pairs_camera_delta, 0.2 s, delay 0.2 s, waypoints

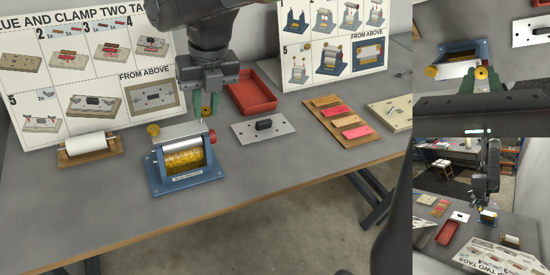R -2 -58 581, -4 69 72, 96 -18 21, 24. Base. Camera 535, 2 -69 -72

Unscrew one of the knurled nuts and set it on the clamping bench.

position x=+35 y=+6 z=-7 rotation rx=-0.6 ry=+10.9 rz=+11.0 grip=-24 | base forward=+0 left=+0 turn_left=+0.0
